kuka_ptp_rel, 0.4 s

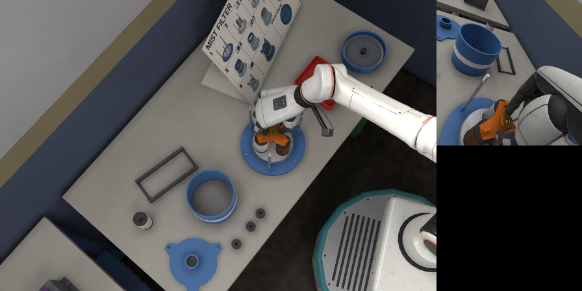R joints 31 6 110 27 55 -91, 573 -171 992, 0 0 -100, 93 36 1, 16, tips 22 40 177, 22 92 178, 9 62 105, -14 57 94, -30 56 85. Torso joints 461. Camera 474 298 2308, 18 -27 -95, -95 -29 -9

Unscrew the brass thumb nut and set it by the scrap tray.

PTP_REL {A1 -0.40, A2 -0.62, A3 0.72, A4 -0.03, A5 -1.77, A6 2.78}
GRIP(14.8)
SET_thumb({thumb_x 0.0, thumb_y 2.5, thumb_z 0.0})
